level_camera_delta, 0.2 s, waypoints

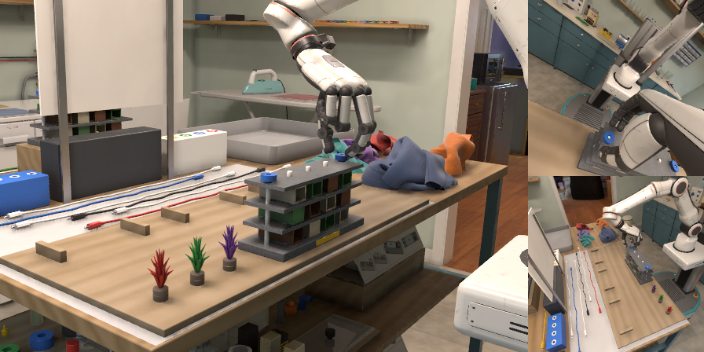R 161 213 1187, 2 100 -3, 69 -3 -73, 47, tips 28 29 178, 34 97 178, 9 97 178, -14 57 94, -30 55 84. Base. Camera 1233, 1 23 97, 100 -3 0

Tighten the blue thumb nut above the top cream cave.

R488494483500489500495t493506499i500500500m500500500r500500500l501500500 B500500500
